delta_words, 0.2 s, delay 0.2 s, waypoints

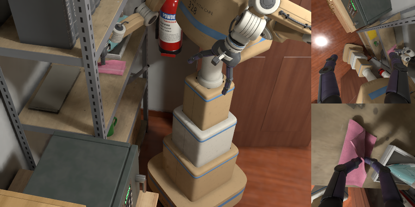R -261 1212 1523, -10 96 26, -18 -28 94, 0, tips 0 -8 147, 0 9 148. L 176 789 923, -37 91 16, -72 -39 57, 126, tips 0 75 146, 0 -74 147. Camera 2200, 1 70 71, 100 -1 0

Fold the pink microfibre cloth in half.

R up 1 away 5 tipnear 5 cw 6 tipleft 1 close 1t500511495i500486494 L right 0 tipnear 1
